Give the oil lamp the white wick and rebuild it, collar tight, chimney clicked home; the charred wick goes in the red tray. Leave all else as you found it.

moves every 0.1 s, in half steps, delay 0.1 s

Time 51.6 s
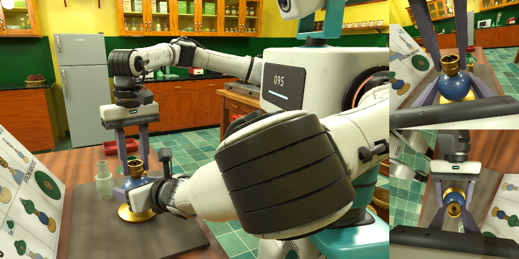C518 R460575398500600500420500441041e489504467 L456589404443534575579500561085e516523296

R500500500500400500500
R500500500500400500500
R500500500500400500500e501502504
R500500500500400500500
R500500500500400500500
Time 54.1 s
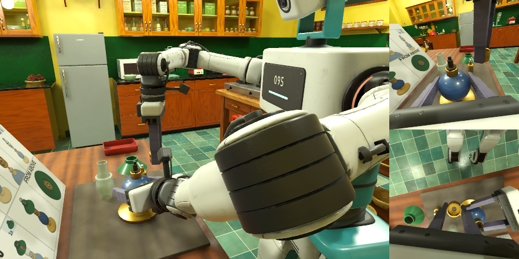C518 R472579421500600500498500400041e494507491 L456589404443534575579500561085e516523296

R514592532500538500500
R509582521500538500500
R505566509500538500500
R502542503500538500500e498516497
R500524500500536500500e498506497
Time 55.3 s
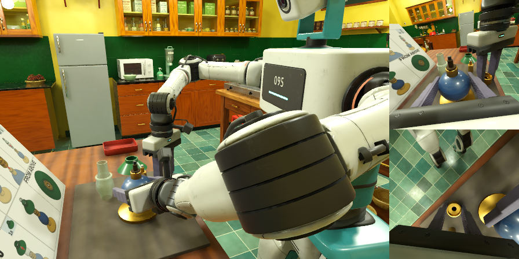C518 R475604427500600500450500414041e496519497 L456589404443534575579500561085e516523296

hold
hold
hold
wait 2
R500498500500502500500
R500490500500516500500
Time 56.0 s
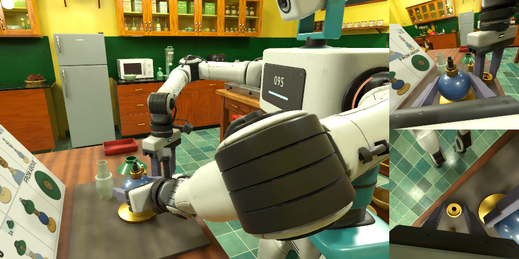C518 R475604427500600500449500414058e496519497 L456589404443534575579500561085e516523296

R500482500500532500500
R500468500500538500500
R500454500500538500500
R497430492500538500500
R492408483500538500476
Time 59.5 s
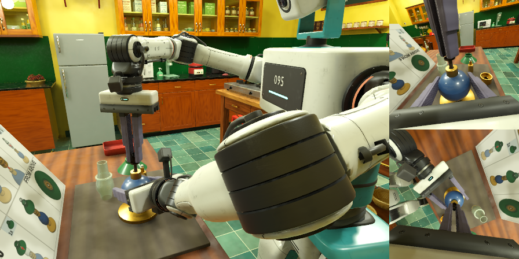C518 R461566398500600500402500521011e490501467 L456589404443534575579500561085e516523296

R485462547500532500500e513474533
R479478571500532500500
R472490592500532500500
R468502603500532500500
R468508606498530501500
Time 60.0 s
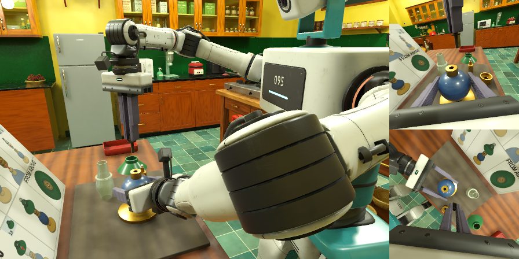C518 R455558416500600499413500550011e493496478 L456589404443534575579500561085e516523296

R465512602490526507500
R464514598483522513500
R463516599479522519500
R461516598480520520500
R461518598481520522500e566530586
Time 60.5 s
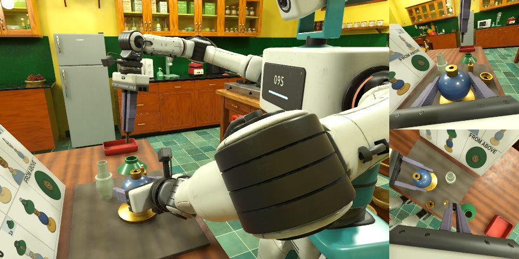C518 R444563446486598485429500570011e506504509 L456589404443534575579500561085e516523296

R461520598481520522500e570532578
R461520598481520522500e570536568
R463522599483522523500
R463524599484522525500
R463524599484520525500
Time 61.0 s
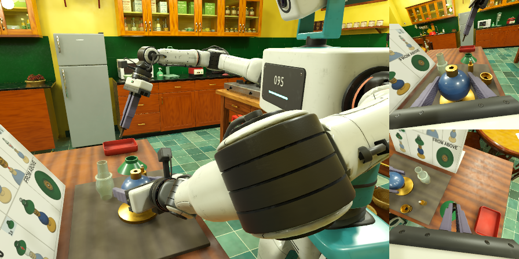C518 R433569474461588474444500583011e525514527 L456589404443534575579500561085e516523296

R461526600485520527500
R460528599487522525500
R461530598488522527500
R463532596488520527500
R465536590489520529500
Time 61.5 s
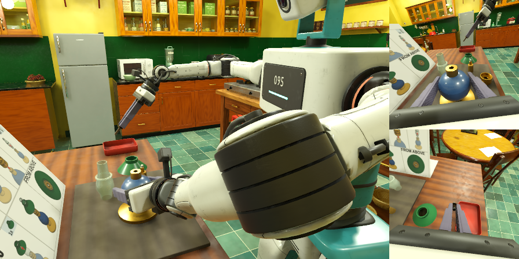C518 R424576498438574473460500592011e537520533 L456589404443534575579500561085e516523296

R470538576492522529500
R479534554492524529500
R488524530492520526500
R495512509495510516500
hold
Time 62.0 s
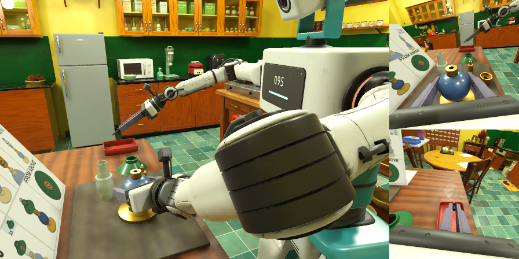C518 R417584513417553481478500598011e544524535 L456589404443534575579500561085e516523296

hold
hold
R502514499
R502532499
R503552500
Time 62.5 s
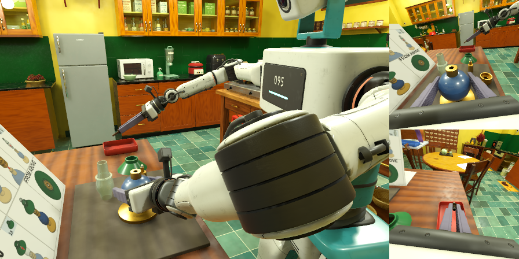C518 R418586513417553481478500598011e543524535 L456589404443534575579500561085e516523296

R502560499
R502552499500502500500
R501536502
R501524502
R500514503
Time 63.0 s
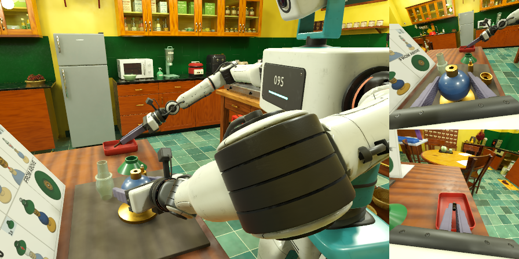C518 R418599513417553482479500598011e539526534 L456589404443534575579500561085e516523296

R498506501
hold
hold
R500500500500498500523
hold
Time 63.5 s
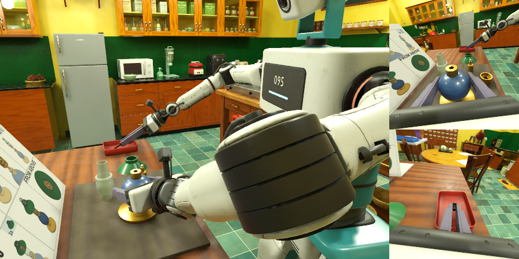C518 R418600513417553482479500598011e539527533 L456589404443534575579500561085e516523296

hold
R500500500
hold
hold
hold
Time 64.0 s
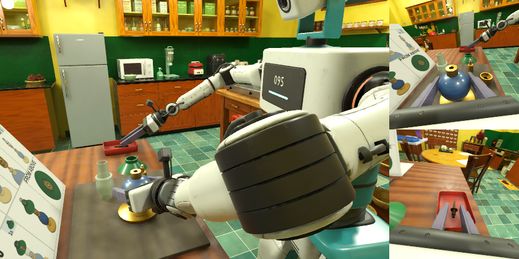C518 R418600513417553482479500598034e539527533 L456589404443534575579500561085e516523296

R500492500
R500484500500498497500
R502474499502496486500
R505464496506492475500
R514452482508490468500
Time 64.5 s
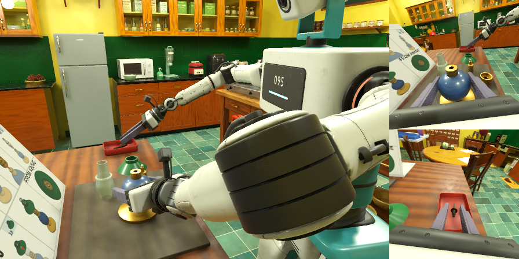C518 R418595513423561480475500597034e539526534 L456589404443534575579500561085e516523296

R522446463508490468500
R531450438508490468500
R539460420510490467500
R542472410511490469500
R544482406511488469500e451480479 Le499498498
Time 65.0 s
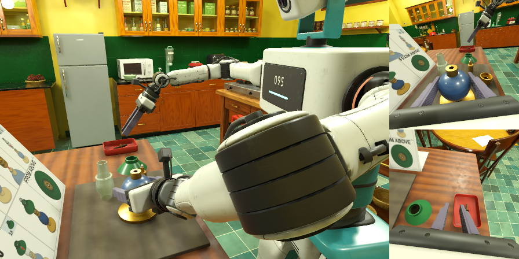C518 R426583498444581481467500594034e536522533 L456589404443534575579500561085e516523296

R547488403513488467500e444476473
R547492403513490467500
R547496403513490467500
R547498403513488467500
R547502403512488470500
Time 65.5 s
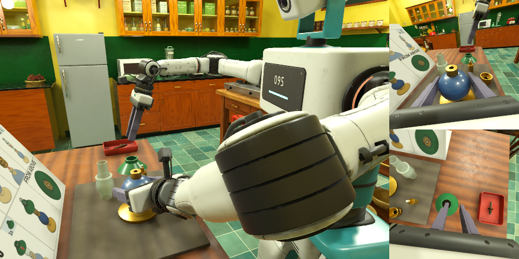C518 R439580472472595488458499591034e521517525 L456589404443534575579500561085e516523296

R547504406512490470500e430476435
R547506406515490471500
R543508409516488472500
R539514417509486483500
R531518428502482493500
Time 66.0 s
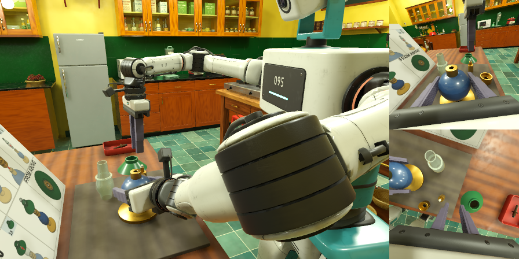C518 R452582446499600500448499585034e502512506 L456589404443534575579500561085e516523296

R521518449499480498500
R511518469498482501500
R505512486498488501500
hold
R500500500
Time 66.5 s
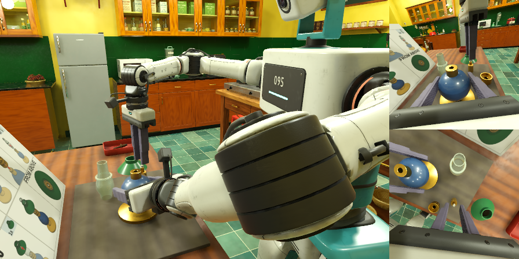C518 R456586437500600500436500577034e497513499 L456589404443534575579500561085e516523296

hold
R500502500
R500518500
R501534502
R501540502
R501536502
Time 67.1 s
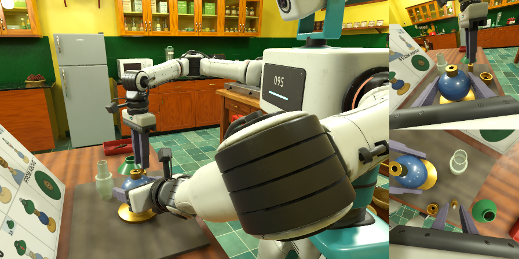C518 R456591437500600500436500577034e497515499 L456589404443534575579500561085e516523296

R500520500
hold
hold
R500500500500500500473
hold
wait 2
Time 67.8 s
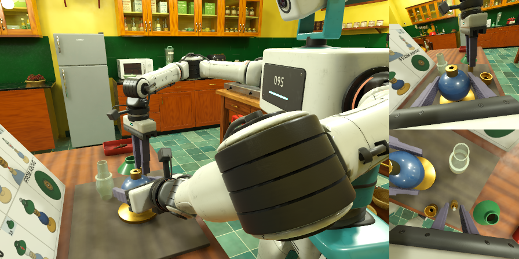C518 R456595437500600500436500577034e497517499 L456589404443534575579500561085e516523296

hold
hold
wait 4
R500488500
R500474500
R500454500
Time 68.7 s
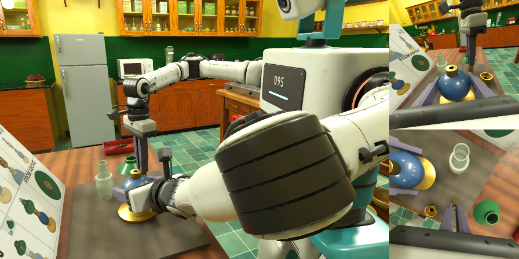C518 R456594437500600500436500577011e497517499 L456589404443534575579500561085e516523296

R502438499
R501422492
R503414480e497458482
R503416465e491456469
R507424450e486458455
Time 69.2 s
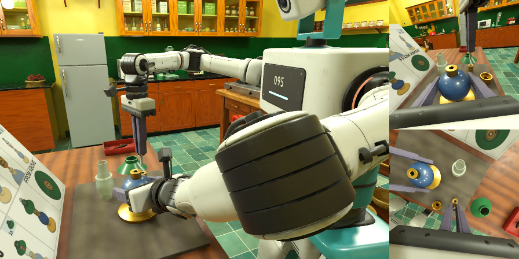C518 R456573434500600500436500577011e497507496 L456589404443534575579500561085e516523296

R507434437
R507442427
R508454418
R510466414
R510482414
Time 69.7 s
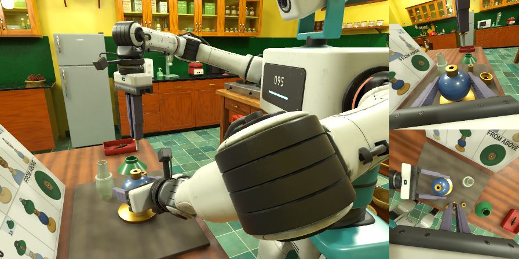C518 R458558416500600500436500577011e493500482 L456589404443534575579500561085e516523296

R508498421
R506518442
R503534465
R501534484
R499524496
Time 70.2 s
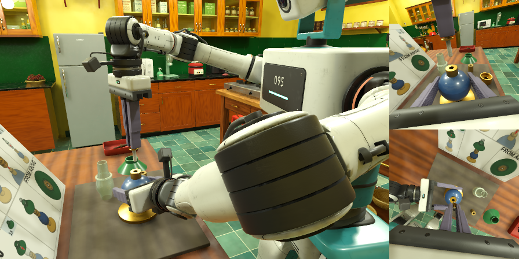C518 R461560398500600500436500577011e490500467 L456589404443534575579500561085e516523296

R500514500
hold
hold
hold
R500506500
R500512500
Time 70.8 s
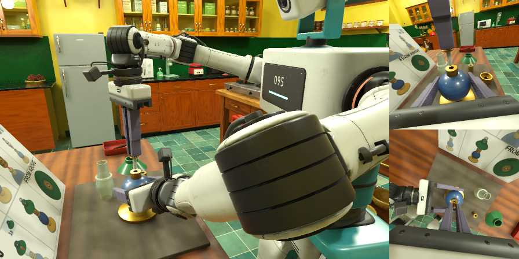C518 R461563398500600500436500577011e489501467 L456589404443534575579500561085e516523296

R500518500
R500520500
R500530500
R498536501
R498530501
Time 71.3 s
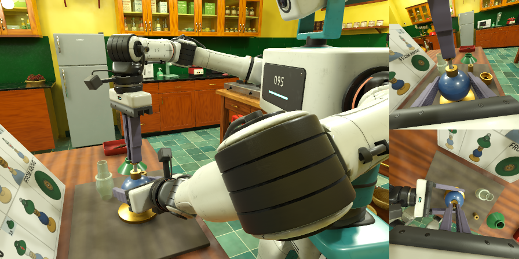C518 R461568398500600500436500577011e489504467 L456589404443534575579500561085e516523296

R500520500
R502510499
hold
hold
R500500500500500500523
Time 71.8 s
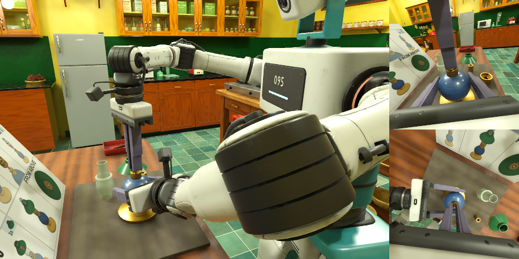C518 R461573398500600500436500577011e488506468 L456589404443534575579500561085e516523296

hold
hold
hold
hold
hold
R500496500500492500500
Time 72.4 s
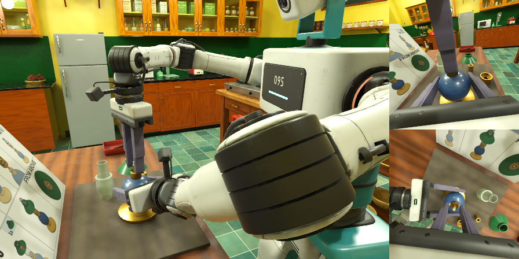C518 R461573398500600500436500577034e488506468 L456589404443534575579500561085e516523296

R500488500500476500500
R500476500500464500500
R500464500500460500500
R503464508500462500500
R510472520500462500500
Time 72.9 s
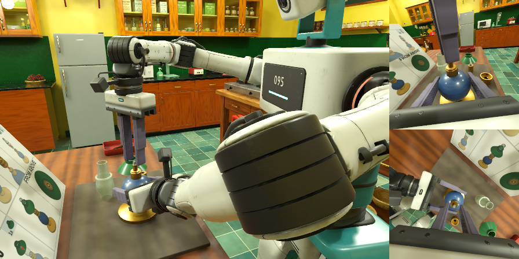C518 R461567398500600500418500557034e489504467 L456589404443534575579500561085e516523296

R518492537500462500524
R527518555500462500500
R533542566502462499500
R534556570502462499500e516524573
R533568566500462497500
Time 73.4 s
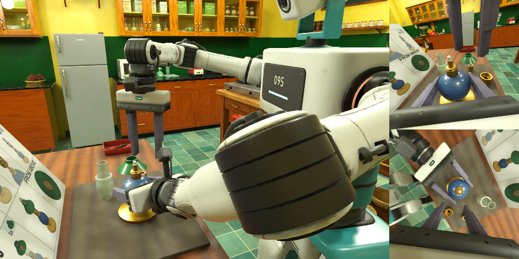C518 R467571411499600500403499523058e491506480 L456589404443534575579500561085e516523296

R532572561499462498500
R529572554500462500500
R520568543502462499500
R514558527502462499500
R507544515500462500500
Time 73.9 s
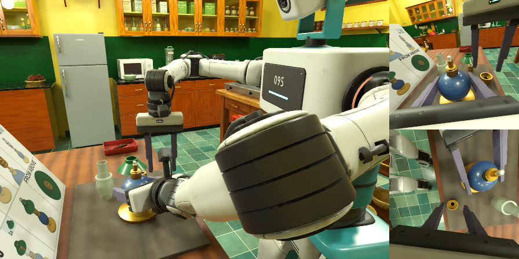C518 R474590426500600500401500486058e496515497 L456589404443534575579500561085e516523296

R505526506500472500500
R501510502500488500500
hold
hold
hold
R500518500
